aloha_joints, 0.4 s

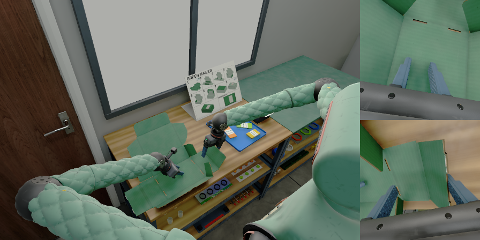R joints 79 55 -103 119 78 -64 66, 634 -201 66, 1 19 -98, -1 -98 -19, 90. L joints 87 35 -121 108 95 -24 -29, 658 -11 18, -1 -62 -79, -100 2 0, 34. Torso joints 761. Base. Camera 51 389 1022, 62 -42 -66, -56 -83 0
[1.517, 0.613, -2.118, 1.893, 1.666, -0.410, -0.505, 0.31, 1.386, 0.960, -1.796, 2.072, 1.359, -1.114, 1.151, 0.82, 0.761, 0.000, 0.000, 0.000]

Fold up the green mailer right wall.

[1.512, 0.605, -2.124, 1.886, 1.656, -0.405, -0.494, 0.31, 1.385, 0.958, -1.789, 2.073, 1.374, -1.109, 1.147, 0.82, 0.760, 0.000, 0.000, -0.001]
